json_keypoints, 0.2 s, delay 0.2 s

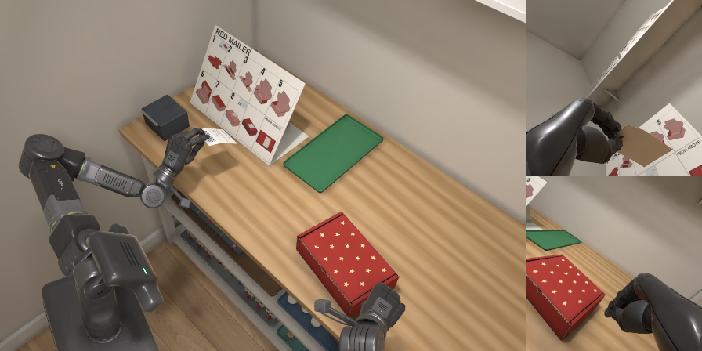R 586 -168 987, 22 25 -94, 88 36 31, 0, tips 14 56 119, 21 47 124, 4 51 125, -12 51 122, -28 53 109. L 462 485 992, 89 42 -20, -20 -5 -98, 0, tips 15 -42 123, 24 -53 125, 6 -54 125, -10 -43 56, -22 -42 51. Base. Camera 148 -468 2045, 30 55 -78, 88 -48 -1
{"right": {"points": [559.6, -198.8, 1099.6, 577.6, -171.8, 983.7, 595.2, -164.6, 989.8], "thumb": [13.5, 56.0, 119.3], "index": [20.9, 47.2, 124.1], "middle": [3.5, 51.0, 124.5], "ring": [-12.4, 51.2, 121.8], "little": [-27.8, 52.5, 109.4]}, "left": {"points": [355.7, 434.8, 1016.2, 460.2, 484.3, 982.5, 464.1, 485.4, 1002.1], "thumb": [14.8, -42.3, 123.3], "index": [23.5, -52.5, 125.5], "middle": [6.4, -53.7, 124.7], "ring": [-9.7, -43.1, 55.9], "little": [-21.9, -41.9, 51.3]}, "base": [0.0, 0.0, 0.000]}

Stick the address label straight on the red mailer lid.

{"right": {"points": [559.6, -199.1, 1099.5, 577.5, -171.9, 983.6, 595.3, -164.6, 989.8], "thumb": [18.2, 74.2, 108.4], "index": [19.3, 32.3, 117.1], "middle": [4.9, 42.8, 120.3], "ring": [-12.4, 51.8, 121.9], "little": [-27.7, 52.5, 109.4]}, "left": {"points": [388.8, 359.2, 1017.7, 494.5, 405.8, 983.7, 498.5, 406.7, 1003.3], "thumb": [16.1, -53.1, 119.1], "index": [22.0, -46.2, 123.1], "middle": [5.6, -48.6, 122.5], "ring": [-9.8, -42.4, 56.0], "little": [-21.5, -41.4, 51.6]}, "base": [-0.1, -0.1, 0.000]}
